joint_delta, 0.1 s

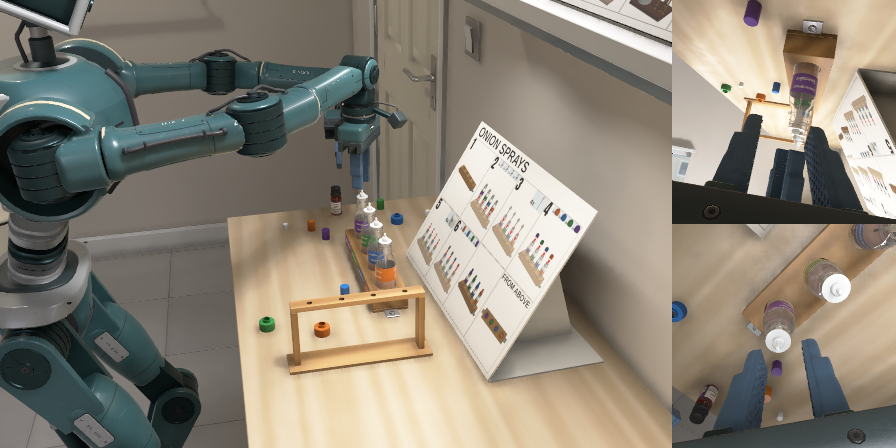R joints 94 -1 -92 50 -85 91 -97, 560 21 1010, 0 0 -100, -52 -86 0, 28. L joints 80 35 -84 54 -42 83 -90, 563 148 998, -18 -79 -58, 97 -22 0, 34. Torso joints 413. Base. Camera 301 -1313 1575, 14 89 -44, 98 -17 -4

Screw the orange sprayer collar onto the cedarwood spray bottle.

R517578508612509512576515 L500499500500500500500500 B500500500
